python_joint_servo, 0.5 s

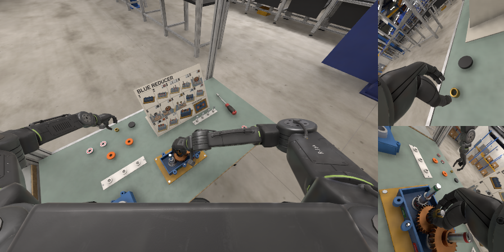R joints 61 28 -101 112 35 -46 34, 369 47 953, 1 -1 -100, 40 91 -1, 18, tips 12 24 105, 20 54 105, 5 55 105, -9 36 47, -18 35 42. L joints 64 60 -102 61 114 -17 -25, 557 464 915, 0 0 -100, -99 16 0, 36, tips 12 -15 105, 20 -64 105, 6 -64 105, -8 -33 56, -18 -33 50. Torso joints 890. Base. Head 0 56. Camera 125 2 1548, 56 0 -83, 0 -100 0
right.servo_j([1.061, 0.485, -1.771, 1.957, 0.610, -0.808, 0.602])
right.gripper.move(0.018)
right.move_thumb(0.012, 0.024, 0.105)
right.move_index(0.020, 0.054, 0.105)
right.move_middle(0.005, 0.055, 0.105)
right.move_ring(-0.009, 0.036, 0.047)
right.move_little(-0.018, 0.035, 0.042)
left.servo_j([1.110, 1.052, -1.782, 1.065, 1.995, -0.299, -0.438])
left.gripper.move(0.036)
left.move_thumb(0.012, -0.015, 0.105)
left.move_index(0.020, -0.064, 0.105)
left.move_middle(0.006, -0.064, 0.105)
left.move_ring(-0.008, -0.033, 0.056)
left.move_little(-0.018, -0.033, 0.050)
torso.move(0.890)
base.move(0.000, 0.000, 0.000)
head.move(0.000, 0.976)

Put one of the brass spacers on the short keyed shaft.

right.servo_j([1.095, 0.497, -1.756, 2.005, 0.644, -0.844, 0.609])
right.gripper.move(0.021)
right.move_thumb(0.011, 0.022, 0.105)
right.move_index(0.021, 0.056, 0.105)
right.move_middle(0.005, 0.056, 0.105)
left.servo_j([0.945, 0.967, -1.634, 0.929, 2.095, -0.278, -0.607])
left.gripper.move(0.035)
left.move_thumb(0.012, -0.016, 0.105)
left.move_index(0.020, -0.062, 0.105)
left.move_middle(0.006, -0.062, 0.105)
left.move_little(-0.017, -0.033, 0.049)
head.move(-0.002, 0.976)
